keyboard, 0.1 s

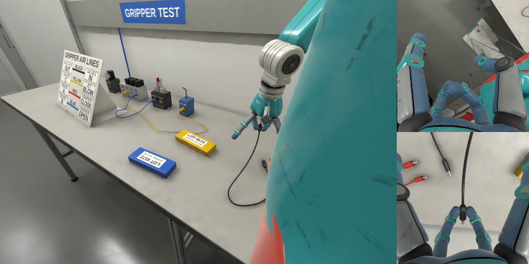R 194 287 417, 6 99 14, -41 -11 91, 96, tips 0 -95 109, 95 0 109, 0 15 125, -15 0 125. L -311 -192 57, 0 100 0, 54 0 84, 50, tips 0 32 123, 73 0 123, 0 -32 123, 17 0 79. Base. Head -57 35. Camera 411, 0 58 81, 100 0 0

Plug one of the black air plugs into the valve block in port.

R> d4 r13 w8 e1 x15 L> x1
